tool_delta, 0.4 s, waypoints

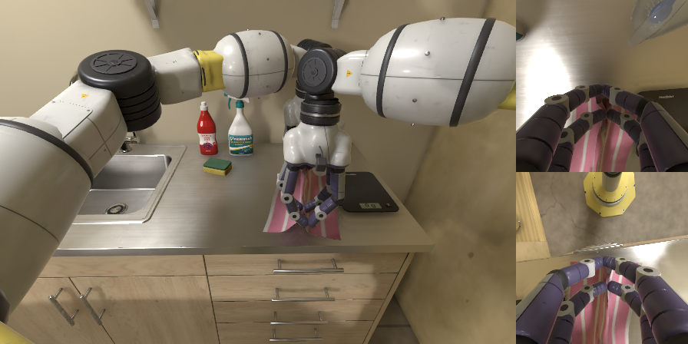R 130 421 471, -1 99 -12, -99 1 11, 0, tips 29 -7 235, 29 11 236, -29 23 232, -29 -1 231. L 159 422 753, 3 99 12, 100 -2 -7, 0, tips 30 8 236, 29 -11 236, -29 -2 232, -29 23 232. Camera 1408, 0 54 84, 100 0 0

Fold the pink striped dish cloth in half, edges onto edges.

R502445437506501492501t500525487i500463480m500475490r500523487 L511537440491501493500t500475487i500538480m500524486r500474489
